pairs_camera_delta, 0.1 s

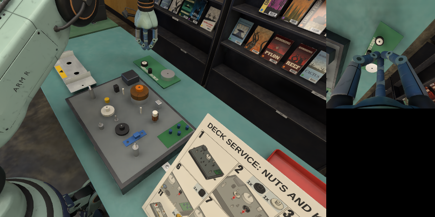R -73 -273 756, -6 65 75, 77 -45 45, 2, tips 0 -9 147, 8 4 148, -8 4 148. Base. Camera 1295, 6 -66 -75

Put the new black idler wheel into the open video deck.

position x=-2 y=+6 z=+5 grip=+15 thumb thumb_x=+0 thumb_y=-8 thumb_z=-1 index index_x=+7 index_y=+4 index_z=+0 middle middle_x=-7 middle_y=+4 middle_z=-1 | base forward=+0 left=+0 turn_left=+0.0
